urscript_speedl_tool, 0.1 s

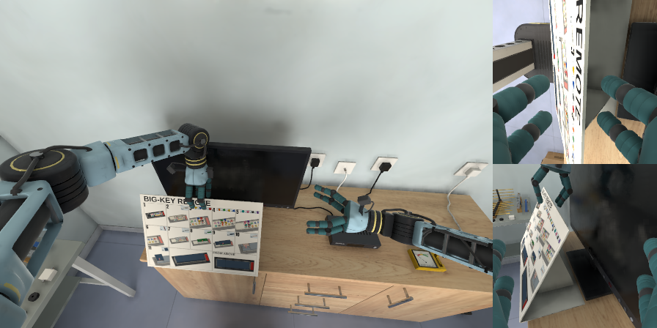R 203 521 321, -91 17 37, 37 0 93, 112, tips 19 -66 131, 19 66 131, -19 67 131, -19 -66 131. L -152 561 380, -2 96 -28, 9 28 96, 42, tips 19 30 131, 19 -29 131, -19 -29 131, -19 29 131. Base. Head 6 46. Camera 1631, 0 72 69, 100 0 0

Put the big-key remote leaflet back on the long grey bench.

speedl(in_tool([0.000, 0.000, 0.000, 0.00, 0.00, 0.00]), a=5) # right
rq_move(0) # right
set_thumb([0.000, 0.000, 0.000]) # right
set_index([0.000, 0.000, 0.000]) # right
set_middle([0.000, 0.000, 0.000]) # right
set_ring([0.000, 0.000, 0.000]) # right
speedl(in_tool([0.003, 0.005, 0.024, 0.00, 0.00, 0.00]), a=5) # left
rq_move(162) # left
set_thumb([0.000, 0.000, 0.000]) # left
set_index([0.000, -0.010, 0.012]) # left
set_middle([0.000, -0.019, 0.002]) # left
set_ring([0.000, 0.000, 0.000]) # left
set_base([0.000, 0.000, 0.00])
set_head([0.00, 0.00])
